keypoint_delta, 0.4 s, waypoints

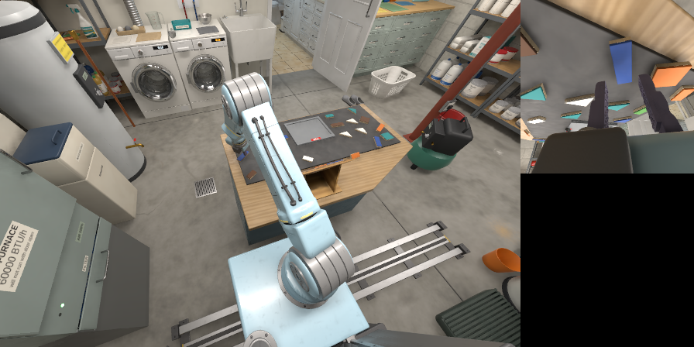R -78 678 639, 13 97 20, -83 0 55, 35. Base. Camera 745, 0 80 60, 100 0 0

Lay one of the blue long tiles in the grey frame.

R500536514500501500501501500
